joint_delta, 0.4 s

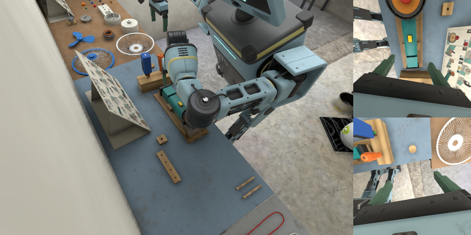R joints 127 93 -77 134 109 -108 34, 294 -403 271, 0 1 -100, 18 -98 -1, 110. L joints 113 6 -82 109 -88 99 4, 350 -45 197, 0 1 -100, 99 -16 0, 87. Torso joints 429. Base. Camera 633 588 861, -25 -54 -81, -92 39 3

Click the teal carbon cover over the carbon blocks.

R496502498496495501498500 L523570516562538504328506 T501
